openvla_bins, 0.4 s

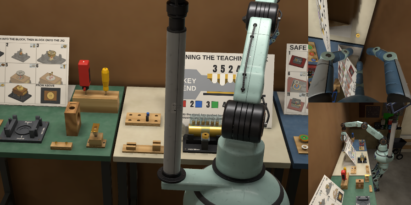R 453 -251 2083, -1 79 61, 36 -57 74, 39, tips 0 -27 146, 24 14 147, -24 14 147. Base. Camera 1163, 1 -85 -53

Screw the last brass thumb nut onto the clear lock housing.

133 181 175 118 128 129 70 128 128 128 128 128 128 128 128 128 128 128 128
